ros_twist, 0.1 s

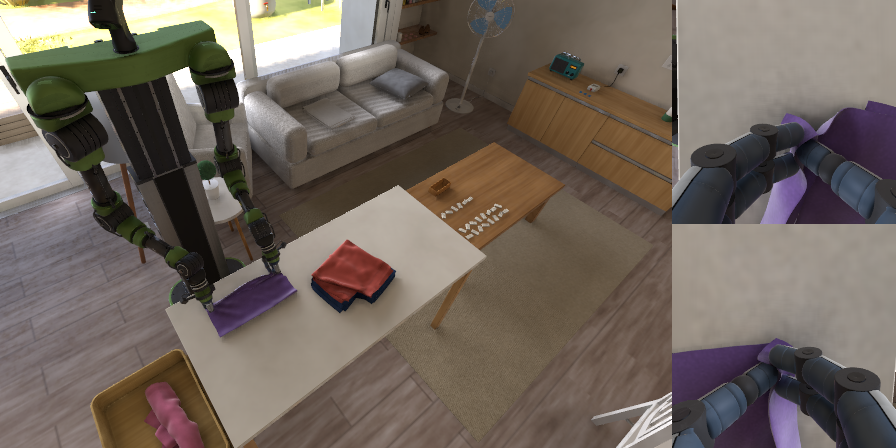R 370 -108 806, -12 1 -99, -99 5 12, 0, tips 0 -12 145, 12 -1 146, -12 0 146. L 372 191 810, -12 0 -99, 99 7 -12, 0, tips 0 17 143, 12 5 144, -12 5 144. Base. Camera 1217 -205 2140, -49 45 -75, 62 78 5

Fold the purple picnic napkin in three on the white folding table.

right_twist: {linear: {x: 0.004, y: -0.008, z: 0.004}, angular: {x: -0.05, y: -0.01, z: -0.01}}
right_gripper: {position: 0.000}
right_thumb: {thumb_x: 0.000, thumb_y: 0.000, thumb_z: 0.000}
right_index: {index_x: 0.000, index_y: 0.000, index_z: 0.000}
right_middle: {middle_x: 0.000, middle_y: 0.000, middle_z: 0.000}
left_twist: {linear: {x: 0.000, y: 0.007, z: -0.007}, angular: {x: 0.06, y: -0.11, z: 0.00}}
left_gripper: {position: 0.000}
left_thumb: {thumb_x: 0.000, thumb_y: 0.000, thumb_z: 0.000}
left_index: {index_x: 0.000, index_y: 0.000, index_z: 0.000}
left_middle: {middle_x: 0.000, middle_y: 0.000, middle_z: 0.000}
cmd_vel: {linear: {x: 0.000, y: 0.000}, angular: {z: 0.00}}
